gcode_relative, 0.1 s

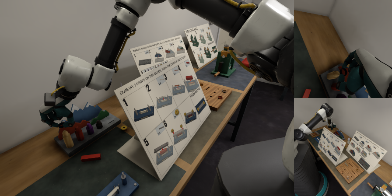R 556 -389 990, -2 -1 -100, 95 -30 -1, 10, tips 17 26 106, 18 60 108, 6 44 67, -10 42 60, -21 40 54. Base. Camera 331 73 1345, -13 -84 -52, -98 18 -4

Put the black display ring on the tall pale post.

G91 G1 X0.2 Y-0.3 Z-5.1 A0.3 B0.0 C0.5 S0.0
M100 (ring) 0.8 -0.3 -0.9
